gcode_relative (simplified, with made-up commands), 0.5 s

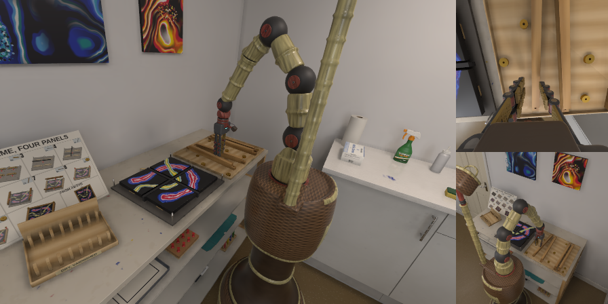R 463 -100 949, 1 1 -100, -5 -100 -1, 34. Base. Camera -106 883 1515, 41 -79 -45, -86 -51 10

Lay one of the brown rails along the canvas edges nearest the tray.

G91 G1 X-2.8 Y-8.0 Z0.1 A-0.2 B0.0 C-1.7 S34.0
